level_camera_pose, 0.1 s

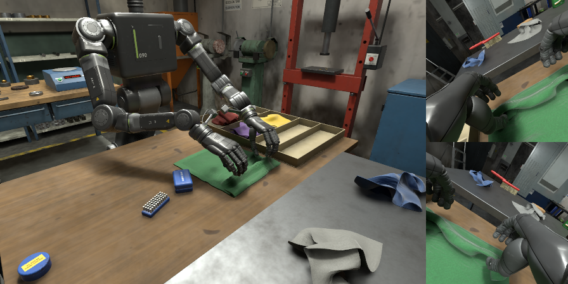R 69 414 695, 37 93 -7, 71 -33 -61, 39, tips 15 20 124, 21 74 125, 4 74 125, -13 74 121, -28 76 109. L 172 414 799, 8 93 -37, -63 33 70, 38, tips 15 -20 124, 21 -74 125, 4 -74 125, -12 -74 122, -27 -77 109. Base. Camera 1272, -1 42 91, 100 2 0
R517603424537593493571467439039t500500500i500500500m500500500r500500500l500500500 L543603450508593463437533570038t500500500i500500500m500500500r500500500l500500500 B500500500

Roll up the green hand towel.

R518602422529596501573479435037i500499500m500499500r500499500l500499500 L544602449500596472434521572039i500499500m500501500r500501500l500501500
